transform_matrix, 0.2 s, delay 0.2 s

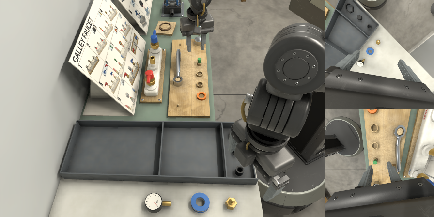R 425 -284 114, 1 0 -100, 96 -27 1, 40. L 602 250 239, 0 0 -100, 0 100 0, 110. Camera 838 406 761, -22 -58 -78, -90 42 -7
right matrix: 0.272 0.962 0.006 0.425 0.962 -0.272 -0.002 -0.284 0.000 0.006 -1.000 0.114; gripper: 0.040
left matrix: -1.000 0.000 0.000 0.602 0.000 1.000 -0.001 0.250 0.000 -0.001 -1.000 0.239; gripper: 0.110

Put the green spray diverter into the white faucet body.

right matrix: 0.258 0.966 0.000 0.402 0.966 -0.258 -0.003 -0.288 -0.002 0.000 -1.000 0.067
left matrix: -1.000 -0.002 0.000 0.602 -0.002 1.000 0.000 0.250 0.000 0.000 -1.000 0.239
